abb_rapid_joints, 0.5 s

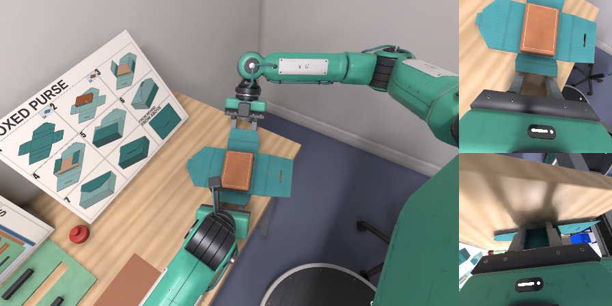R joints 42 56 -46 99 -75 86 -78, 520 -265 23, -22 61 -77, -94 -34 -1, 44. L joints 63 29 -88 123 -133 57 28, 443 -71 20, 22 -60 -77, -94 -34 0, 44. Torso joints 617. Base. Camera 275 134 645, 34 -46 -82, -85 -52 -6
T_ROB_R: MoveAbsJ [42.3,55.6,-46.3,99.0,-75.4,85.8,-77.7], vmax, fine, tool0;
T_ROB_R: g_MoveTo 43.5;
T_ROB_L: MoveAbsJ [63.5,28.8,-87.6,122.9,-132.9,57.3,27.5], vmax, fine, tool0;
T_ROB_L: g_MoveTo 44.0;
Set_torso [616.6];
Set_base [0.0,0.0,0.0];

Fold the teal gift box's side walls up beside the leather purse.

T_ROB_R: MoveAbsJ [42.2,56.1,-45.9,97.1,-74.8,86.7,-79.9], vmax, fine, tool0;
T_ROB_L: MoveAbsJ [63.4,29.5,-87.5,123.5,-132.8,57.2,27.4], vmax, fine, tool0;
Set_base [-0.1,0.2,0.0];
